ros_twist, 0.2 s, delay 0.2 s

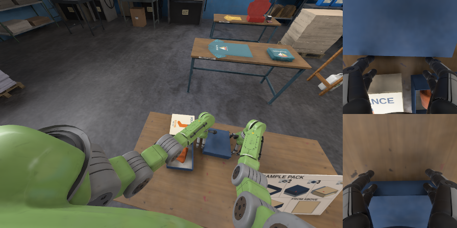R 558 -318 47, -1 5 -100, -100 -9 0, 112, tips 18 -64 147, 18 64 147, -18 64 147, -18 -63 147. L 538 -76 46, 1 -6 -100, -100 -8 0, 111, tips 18 64 147, 18 -64 146, -18 -63 147, -18 64 147. Base. Camera 107 20 852, 58 18 -79, 30 -96 0

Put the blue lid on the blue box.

right_twist: {linear: {x: -0.005, y: 0.010, z: 0.004}, angular: {x: 0.00, y: 0.00, z: 0.00}}
right_gripper: {position: 0.112}
right_thumb: {thumb_x: 0.000, thumb_y: 0.000, thumb_z: 0.000}
right_index: {index_x: 0.000, index_y: 0.000, index_z: 0.000}
right_middle: {middle_x: 0.000, middle_y: 0.000, middle_z: 0.000}
right_ring: {ring_x: 0.000, ring_y: 0.000, ring_z: 0.000}
left_twist: {linear: {x: 0.000, y: -0.011, z: 0.002}, angular: {x: 0.00, y: 0.00, z: 0.00}}
left_gripper: {position: 0.111}
left_thumb: {thumb_x: 0.000, thumb_y: 0.000, thumb_z: 0.000}
left_index: {index_x: 0.000, index_y: 0.000, index_z: 0.000}
left_middle: {middle_x: 0.000, middle_y: 0.000, middle_z: 0.000}
left_ring: {ring_x: 0.000, ring_y: 0.000, ring_z: 0.000}
cmd_vel: {linear: {x: 0.000, y: 0.000}, angular: {z: 0.00}}
